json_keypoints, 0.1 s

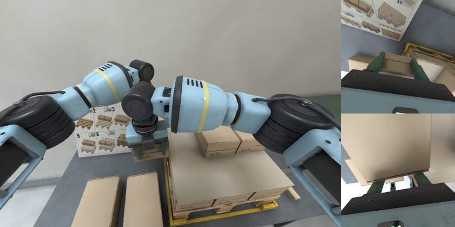R 449 77 260, 0 -2 -100, 24 -97 2, 71. L 654 130 263, 1 1 -100, 24 -97 -1, 70. Base. Camera 206 3 616, 80 3 -61, 4 -100 0
{"right": {"points": [448.7, 79.8, 380.1, 437.4, 121.7, 259.2, 459.7, 33.1, 261.0]}, "left": {"points": [652.3, 128.7, 382.5, 664.7, 86.6, 262.1, 642.8, 173.9, 262.9]}, "base": [0.0, 0.0, 0.000]}

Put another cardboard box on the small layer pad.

{"right": {"points": [456.8, 80.8, 385.2, 446.8, 123.5, 264.6, 468.8, 35.3, 265.9]}, "left": {"points": [642.2, 123.1, 385.4, 653.7, 79.7, 265.4, 633.0, 167.3, 265.5]}, "base": [4.8, -21.2, -0.077]}
